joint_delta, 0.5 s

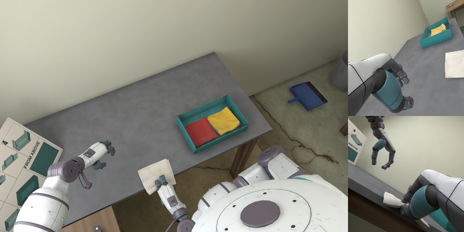R joints 55 27 -100 112 -57 -100 100, 513 31 756, 75 -7 -65, 65 -7 76, 0, tips 22 47 154, 30 67 156, 5 64 155. L joints 74 56 -69 98 96 -35 -38, 713 185 836, 12 -21 -97, -48 85 -24, 38, tips 21 -29 153, 30 -87 155, 6 -87 155. Torso joints 482. Base. Camera 112 144 2007, 46 -24 -85, -51 -86 -4

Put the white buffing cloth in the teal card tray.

R504507512523527504483501t501513496i499488496m500497499 L502503501505498499505502t500501500i500499500m500498500
